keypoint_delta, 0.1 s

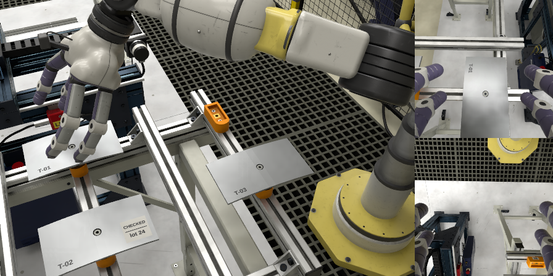R 223 547 1196, 0 100 0, 43 0 -90, 202, tips 29 -117 235, 29 116 235, -29 116 235, -29 -116 235. L -317 641 661, -52 82 -24, -41 1 91, 150, tips 29 88 235, 29 -88 234, -29 -88 235, -29 88 235. Camera 783, 1 72 69, 100 -1 0

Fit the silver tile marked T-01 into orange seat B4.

R500500500500501500500500500t500500500i500500500m500500500r500500500 L496505501490493504491495495t500501500i500500500m500500500r500501500
